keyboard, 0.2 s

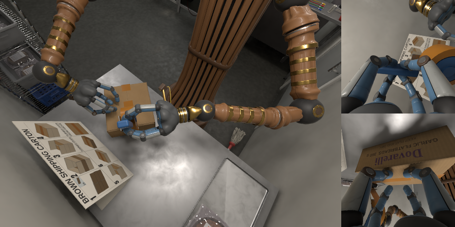R -233 694 379, 66 75 -4, 57 -47 67, 49, tips 0 -33 178, 33 -1 178, 0 36 179, -36 0 179. L -104 497 198, -97 2 -23, -21 31 93, 22, tips 0 22 175, 21 5 175, -3 -20 175, -19 -7 174. Base. Camera 1700, 8 89 44, 100 -9 0

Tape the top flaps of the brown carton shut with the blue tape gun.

R> z19 thumb 0 -2 0 index 1 0 0 L> d11 f22 s43 i12 j3 x15
